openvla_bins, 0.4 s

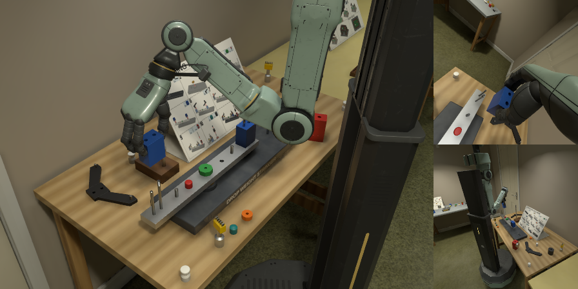R -162 -7 1055, -2 75 66, -66 49 -57, 48, tips 19 23 148, 30 89 150, 9 90 150, -13 52 67. Base. Camera 895, 1 -81 -59

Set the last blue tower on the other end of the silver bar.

136 152 104 113 123 120 72 128 128 128 128 128 128 128 128 128 128 128 128 128 128 128
